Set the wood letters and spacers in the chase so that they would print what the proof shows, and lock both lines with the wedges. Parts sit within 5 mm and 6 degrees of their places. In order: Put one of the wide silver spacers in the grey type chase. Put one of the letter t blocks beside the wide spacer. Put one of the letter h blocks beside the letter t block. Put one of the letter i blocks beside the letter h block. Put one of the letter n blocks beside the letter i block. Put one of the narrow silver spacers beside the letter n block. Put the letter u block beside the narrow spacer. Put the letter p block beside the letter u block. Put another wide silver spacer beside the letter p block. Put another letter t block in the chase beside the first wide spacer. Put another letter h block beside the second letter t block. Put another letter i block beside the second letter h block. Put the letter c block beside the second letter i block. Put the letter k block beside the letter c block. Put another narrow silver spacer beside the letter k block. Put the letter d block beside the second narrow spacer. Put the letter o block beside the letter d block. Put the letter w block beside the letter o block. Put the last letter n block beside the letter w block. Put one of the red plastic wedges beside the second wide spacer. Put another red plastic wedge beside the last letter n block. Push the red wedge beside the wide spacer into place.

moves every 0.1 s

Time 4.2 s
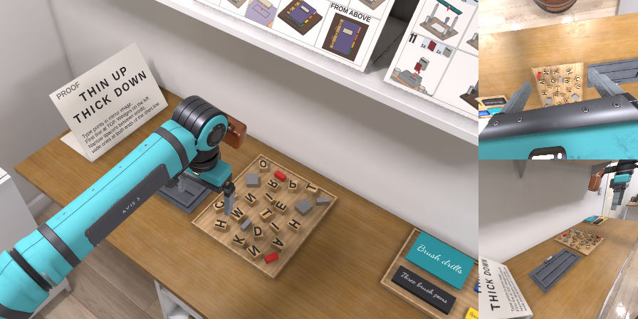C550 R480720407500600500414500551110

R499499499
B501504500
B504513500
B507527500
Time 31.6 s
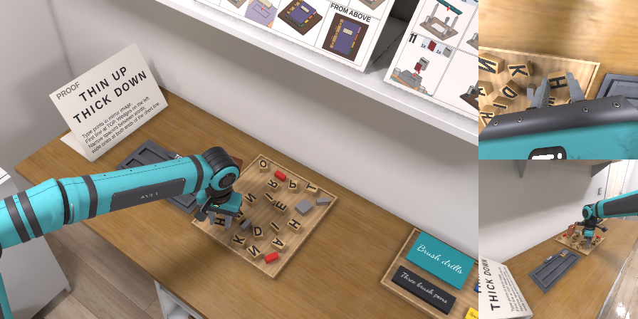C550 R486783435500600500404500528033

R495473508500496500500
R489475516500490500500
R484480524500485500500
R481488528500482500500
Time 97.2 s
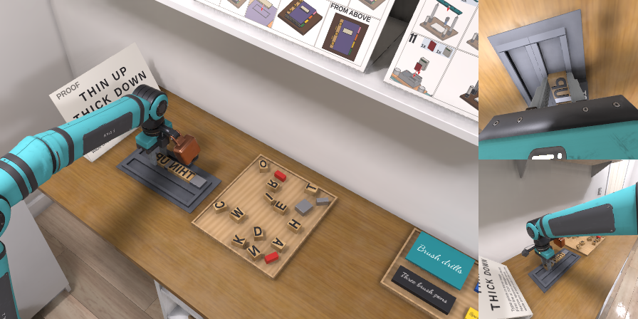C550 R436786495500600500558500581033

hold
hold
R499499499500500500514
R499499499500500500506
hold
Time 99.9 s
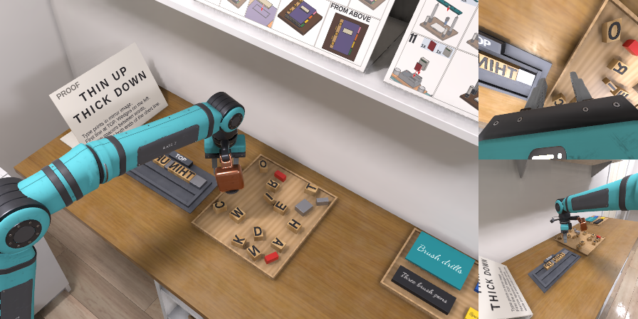C550 R490774473500600500600500503046

R530498486500520500500
R531497486500520499500
R533499485499520500500
R536499485500520500500
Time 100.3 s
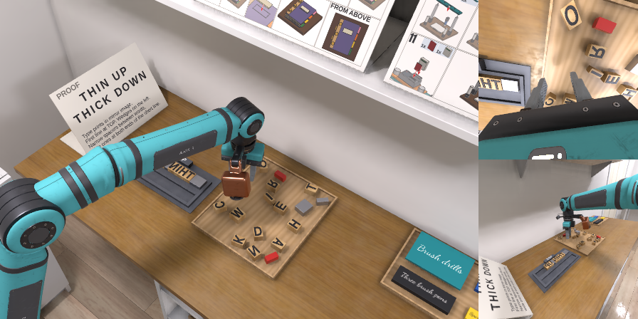C550 R502774468500600500597500476046

R538499484500520500500
R540499482500520499500
R542500481500520499500
R545500480500519499500
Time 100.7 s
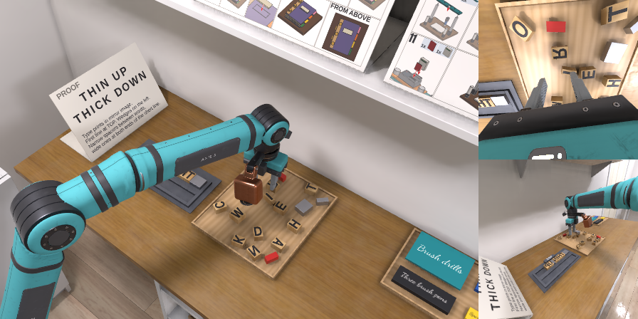C550 R518775462500600500587500451046

R547500480500518500500
R547501479500517500500
R545504479500515500500
R539506481500513499500
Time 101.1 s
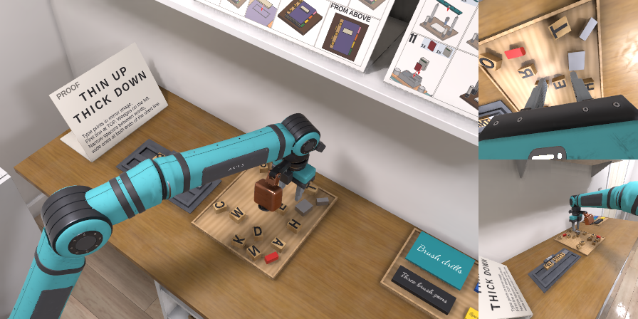C550 R536776454499600500574501432046

R531509485500510499500
R518512491
R506514497
R499515500
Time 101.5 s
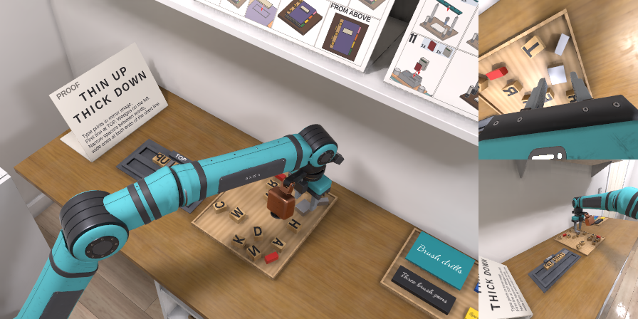C550 R545780451500600500567501426046

R498513500
R498510500
R499508500
hold
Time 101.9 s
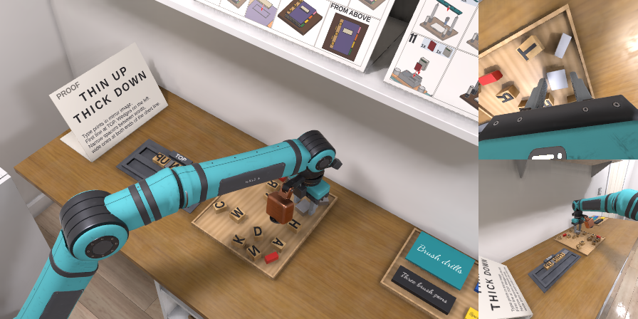C550 R545785451500600500567500426046

hold
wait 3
R498498500
hold
hold
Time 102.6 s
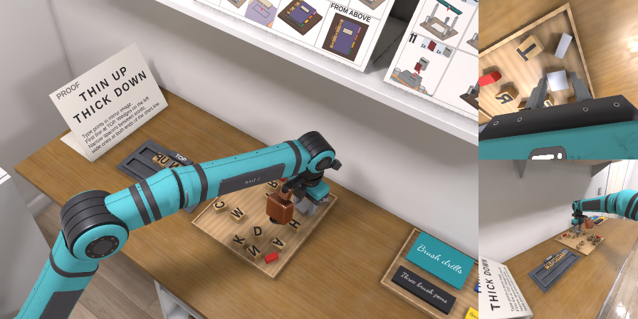C550 R545786451500600500567500426046

R498498500
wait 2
R499498500500500500495
hold
R499499500500500500495
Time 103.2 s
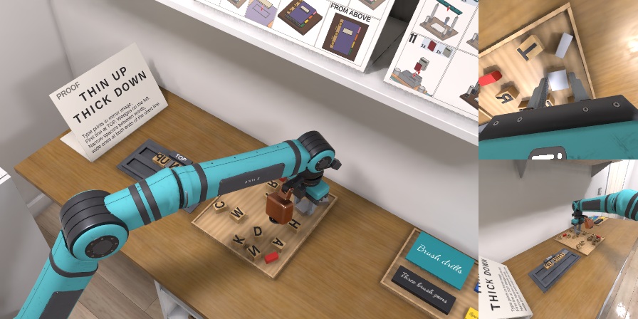C550 R545786451500600500567500426041

hold
R499498500500500500495
hold
R499498500500500500495
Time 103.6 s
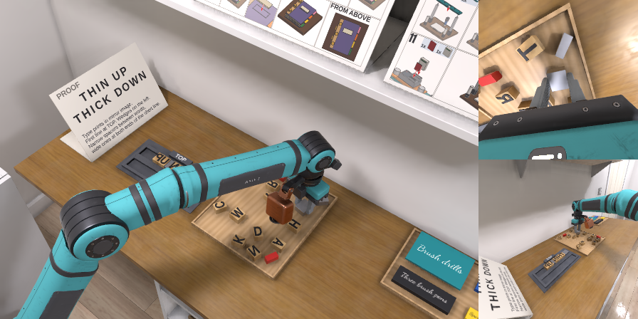C550 R545786451500600500567500426033

hold
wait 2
R498491499
R498484499
R495477501500499499500
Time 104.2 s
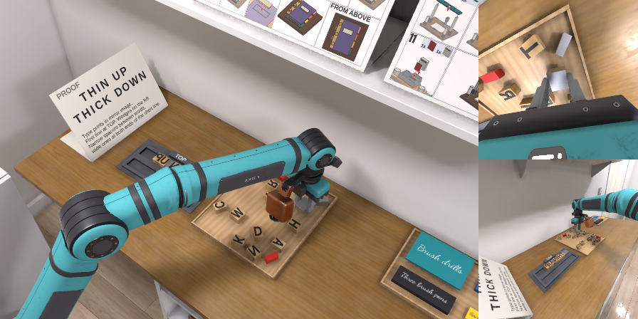C550 R545783451500600500567500426033

R490475504500497500500
R476477511500492500500
R463482517500487500500
R453487521500484499500
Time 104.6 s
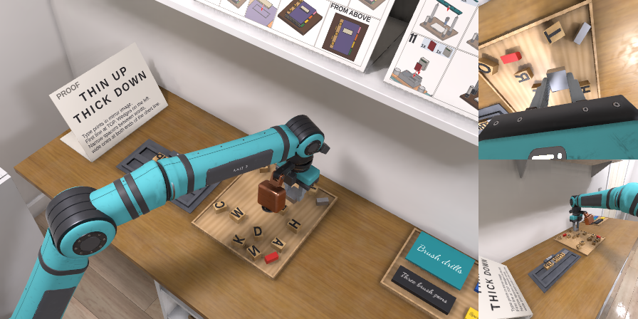C550 R535775455500600500576500435033

R451490520500483500500
R451493520500482500500
R453495520500481501500
R455497519500481500500
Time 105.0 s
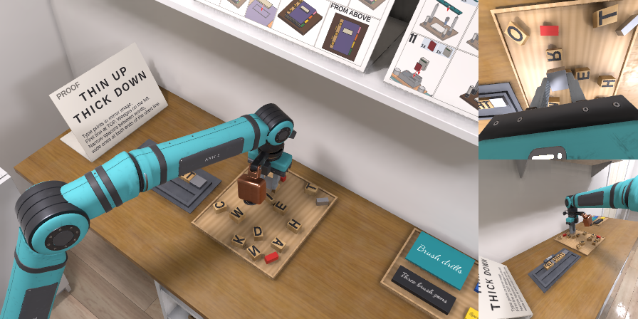C550 R517773463500600500589500455033

R457498518500481500500
R460499516500480500500
R462499515500480501500
R464499515500480501500
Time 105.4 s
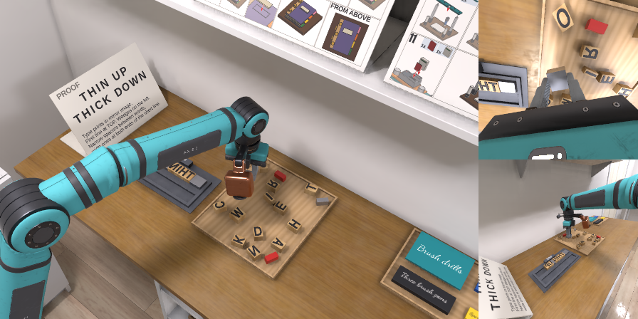C550 R502774469500600500598500480033

R465499514500481500500
R466498515500480500500
R467497515501480500500
R466498515501480500500
